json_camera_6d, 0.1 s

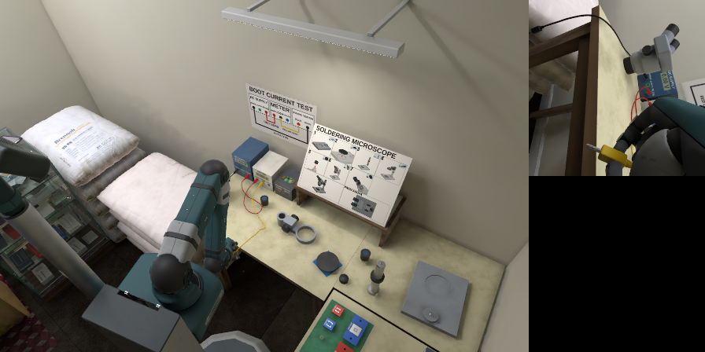R -114 331 1498, 54 41 74, -22 -77 60, 0, tips 17 35 106, 19 55 108, 7 45 63. Base. Camera 2156, -9 -69 -72
{"arm": {"position": [-0.114, 0.331, 1.498], "rotation": [-0.814, 0.485, 0.320, -0.224, -0.770, 0.597], "gripper": 0.000, "thumb": [0.017, 0.035, 0.106], "index": [0.019, 0.055, 0.108], "middle": [0.007, 0.045, 0.063]}, "base": [0.000, 0.000, 0.000]}

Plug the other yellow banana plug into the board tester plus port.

{"arm": {"position": [-0.106, 0.324, 1.489], "rotation": [-0.868, 0.377, 0.324, -0.117, -0.788, 0.605], "gripper": 0.000, "thumb": [0.020, 0.053, 0.097], "index": [0.023, 0.036, 0.095], "middle": [0.007, 0.045, 0.063]}, "base": [0.000, 0.000, 0.000]}
